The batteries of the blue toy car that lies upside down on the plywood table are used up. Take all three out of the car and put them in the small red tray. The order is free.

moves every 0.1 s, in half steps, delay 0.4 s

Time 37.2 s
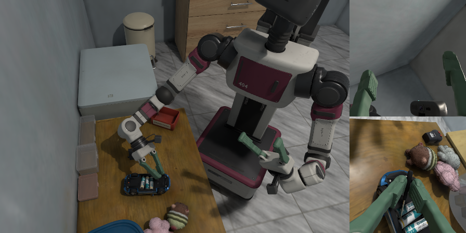C549 R494709351555555437449463423006e495684436 L560629342435427520552438442100e642695365

R503514502519486535500
R503512502519488535500
R501512503520490533500
R501512503521492534500
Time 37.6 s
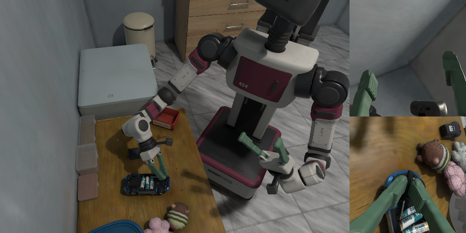C549 R497712352542572444465456417005e497685436 L560629342435427520552438442100e642695365

R500510500520494529500
R499506502516496519500
R495498501511498502500
R493492500505498484500
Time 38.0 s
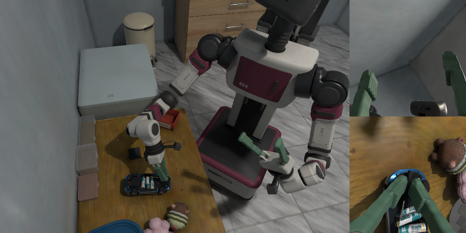C549 R497715352525588459484462409005e499685430 L560629342435427520552438442100e642695365

R488488500502498473500
R488486500501500472500
R500486500498502480500
R512490500497502489500
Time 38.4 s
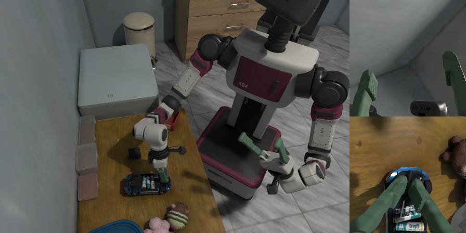C549 R497716352514594470492471405005e502685424 L560629342435427520552438442100e642695365

R517488499494502491500
R517484499491502488500
R514476499490504482500
R510472499488506481500
